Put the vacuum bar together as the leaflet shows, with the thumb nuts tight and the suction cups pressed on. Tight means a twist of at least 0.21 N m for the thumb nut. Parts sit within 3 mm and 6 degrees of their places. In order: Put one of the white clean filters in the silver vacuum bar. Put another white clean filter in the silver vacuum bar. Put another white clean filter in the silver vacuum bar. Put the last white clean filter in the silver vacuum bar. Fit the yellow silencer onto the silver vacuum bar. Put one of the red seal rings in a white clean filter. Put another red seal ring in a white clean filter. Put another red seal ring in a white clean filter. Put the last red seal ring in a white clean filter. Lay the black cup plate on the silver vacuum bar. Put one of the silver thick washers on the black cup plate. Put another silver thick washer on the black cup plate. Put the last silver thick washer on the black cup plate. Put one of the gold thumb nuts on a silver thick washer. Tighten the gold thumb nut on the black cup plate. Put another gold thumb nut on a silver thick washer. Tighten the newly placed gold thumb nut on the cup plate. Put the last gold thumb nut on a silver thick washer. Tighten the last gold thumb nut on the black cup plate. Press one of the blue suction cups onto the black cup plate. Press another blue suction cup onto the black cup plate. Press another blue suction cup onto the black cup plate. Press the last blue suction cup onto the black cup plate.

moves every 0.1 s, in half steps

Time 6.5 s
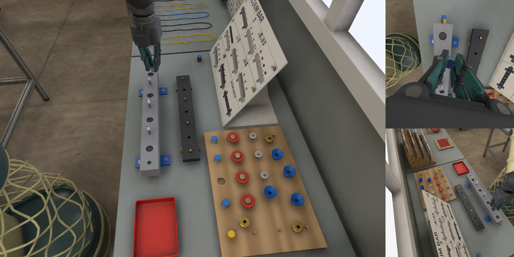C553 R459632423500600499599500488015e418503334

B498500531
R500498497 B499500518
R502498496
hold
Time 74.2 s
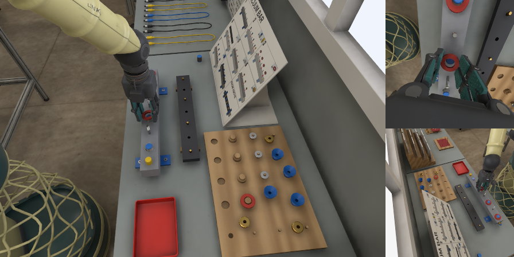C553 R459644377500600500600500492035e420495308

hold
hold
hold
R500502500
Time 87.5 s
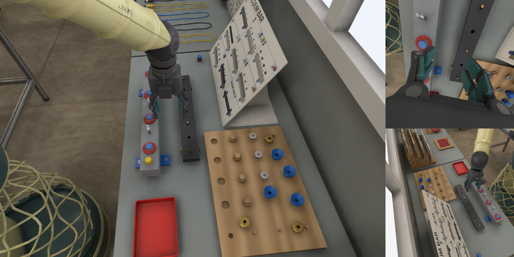C553 R478640377499600499600501502068e429502303

R546552580502490499500e553556566
R539558571502490499500e547556565
R528558549e536546550
R515552526e526534533
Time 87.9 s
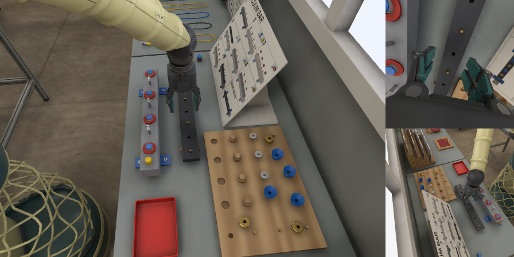C553 R487652392499600499600501509068e440514316

R506530508
R501510502
hold
hold
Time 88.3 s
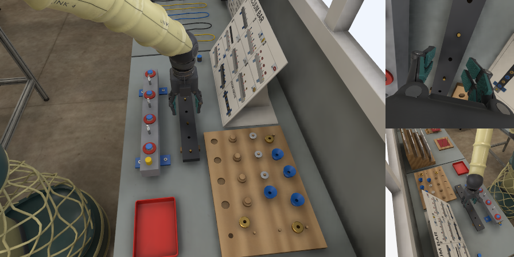C553 R488656393500600500600500509068e441516318

R500510503
R500520503
R500524503
R498520501
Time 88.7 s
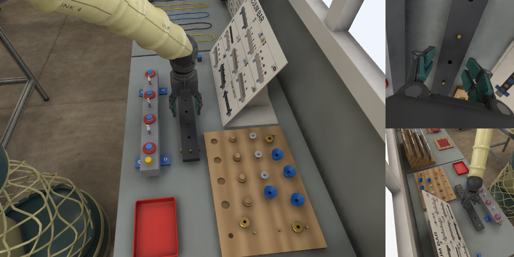C553 R488659393500600500600500509068e442518320

R498518501
R498516501
hold
hold
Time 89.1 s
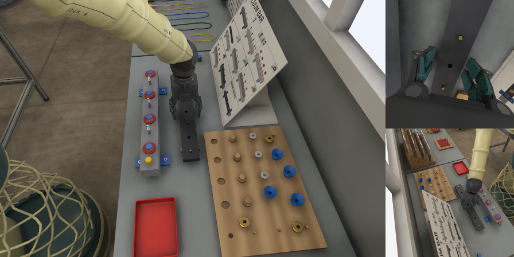C553 R488663393500600500600500509068e443519321

R497498500500498500460
R498500501500498500460
R500500500500500500460
R500500500500500500490
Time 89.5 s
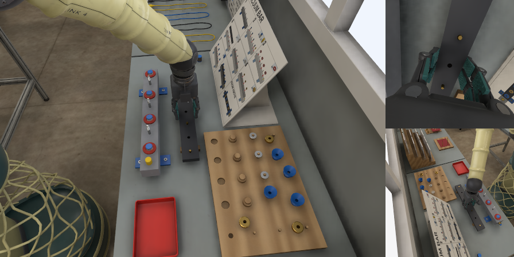C553 R487662393500600500600500510052e443519321

R500500500500500500490
R500500500500500500490
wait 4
R500474500
R498446501
R490424503
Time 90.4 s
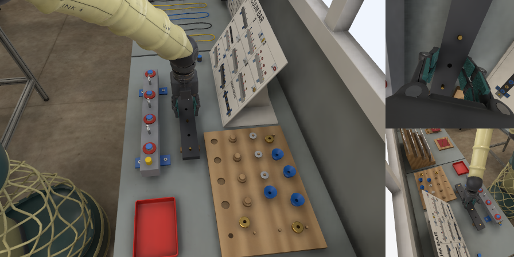C553 R488657393500600500600500510052e442517319

R480416500
R465422497
R447432493
R431444492
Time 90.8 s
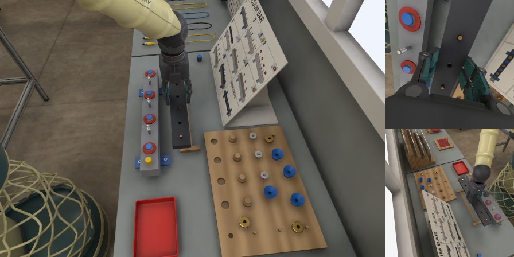C553 R480641393500600500600500510052e433506313

R422456494e453456481
R420468494e456462486
R424478496500500500500e458468492
R439496496e473480501
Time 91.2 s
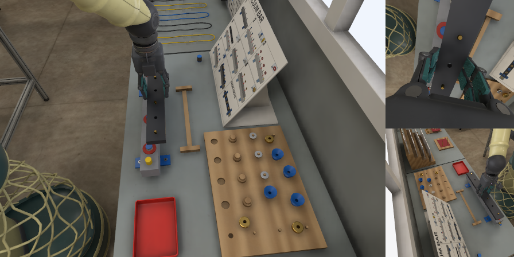C553 R463634391501600501600499509052e422497310

R460512498e489494509
R482512499e498500507
R494504499e501502502
hold
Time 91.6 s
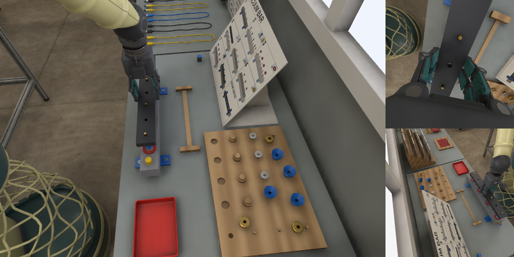C553 R458636391500600500600500509052e420496311

hold
hold
R500500500
R500502497
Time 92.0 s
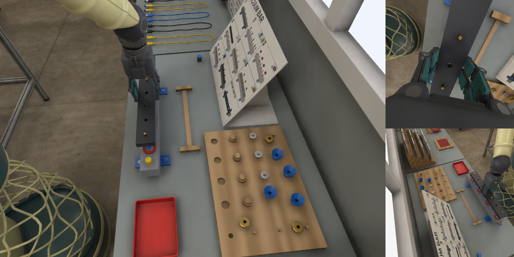C553 R458636391500600500600500509052e421496311

R500506497
R500508500
R498508501
R498508501
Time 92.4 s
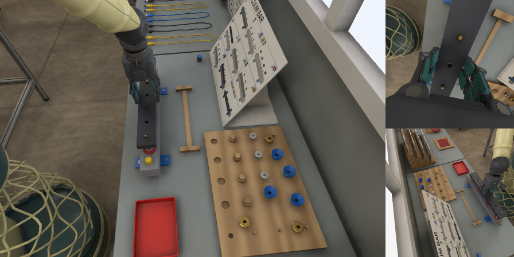C553 R458639391500600500600500509052e421497312

R500508500
R500508500
R499508498
R499506498
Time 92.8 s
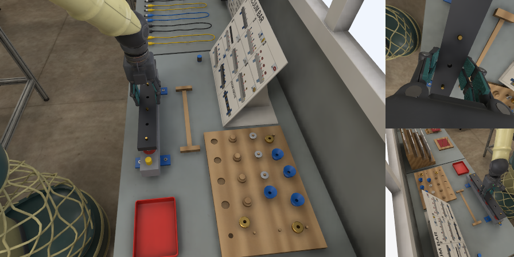C553 R458641391500600500600500509052e422498314

R498506501
R498508501
R500510500
R500508500
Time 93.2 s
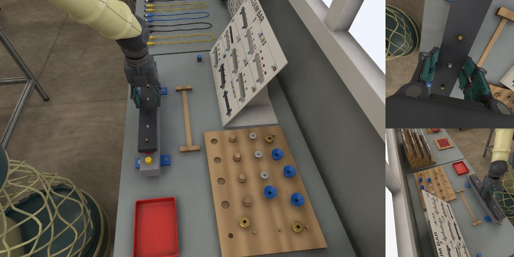C553 R458644391500600500600500509052e423498315

R500508500
R497508500
R497508500
R498506501
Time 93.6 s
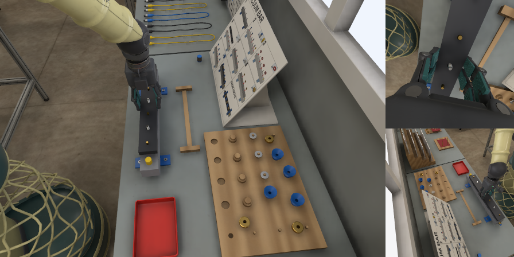C553 R458646391500600500600500509052e424499317

R500506500
R500502500
hold
hold
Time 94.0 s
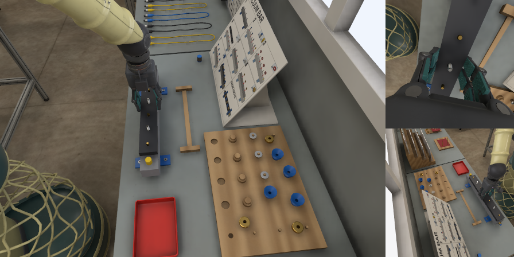C553 R458647390500600500600500509052e424500317

R498500501500500500515
R498500501500500500514
hold
hold
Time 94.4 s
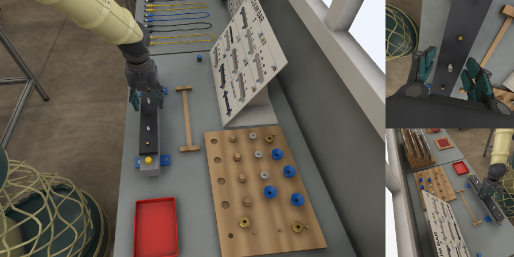C553 R458647391500600500600500509066e424500318

hold
R500500500
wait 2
R503474498
R510450493500502500500
R530444477500504500500
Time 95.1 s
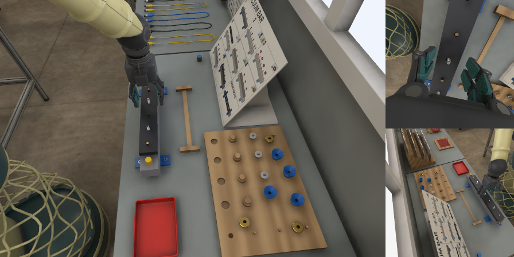C553 R459640389500600500600500508066e423498314

R554458462500506500469
R576482452500510500500
R589500445500512500500
R590510444500512500500e538528458
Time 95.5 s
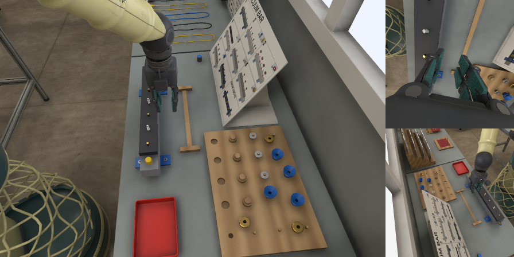C553 R477637378500600501600500501035e426499303

R591514441499510498500e539530462
R591518441499510498500
R589520445499512498500
R591520451499512498500
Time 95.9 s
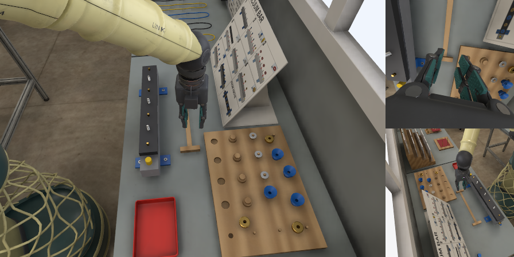C553 R497641366500600500600500492035e435506295

R594518456499512498500
R595518460500512500500
R596518464500512500500
R599518467499510498500
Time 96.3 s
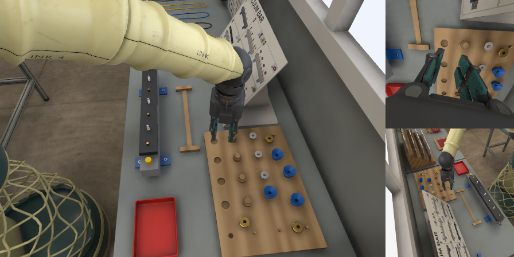C553 R518645357499600500599501483035e444516292

R598520470499510498500
R599528472500512497500
R595534476500512497500e545562506
R569538482499508498500e538556506
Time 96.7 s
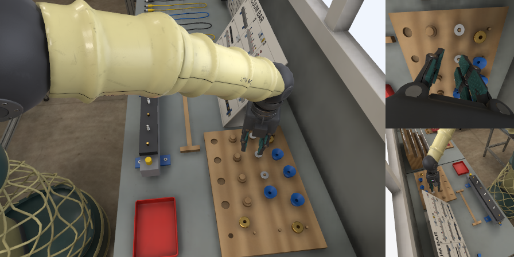C553 R539651350499600500597501475035e454528293

R543538490e526540508
R518524497
R504506502500500497500
hold
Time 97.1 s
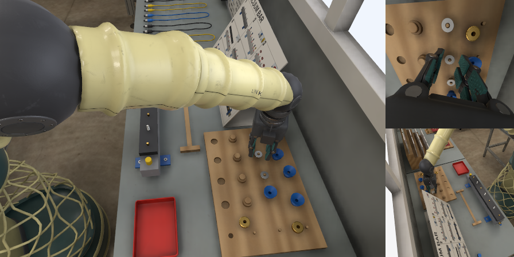C553 R543656349500600500597500475035e458534294

R498498501
hold
hold
R498508501
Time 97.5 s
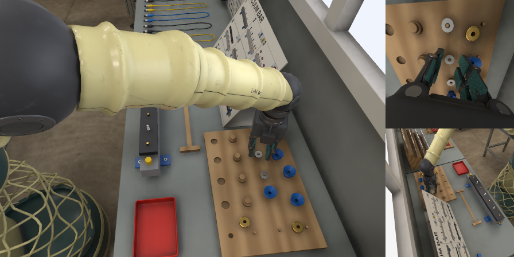C553 R543656349500600500597500475035e458534294

R497518500
R499520498
R500516500
R498508501
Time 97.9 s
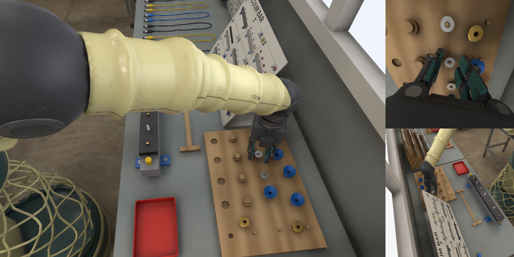C553 R543660349500600500597500475035e459536295

R498502501
hold
R500498500500500500465
hold
hold
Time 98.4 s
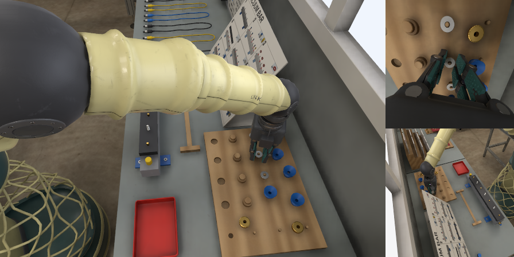C553 R543660349500600500597500475020e459536295

hold
hold
hold
R497480502
R492462506
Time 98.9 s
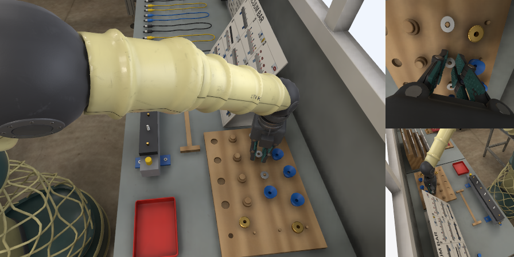C553 R543659349500600500597500475020e458535294

R475456519
R454462535500498500500
R438468547500496500500
R428472555498496501500
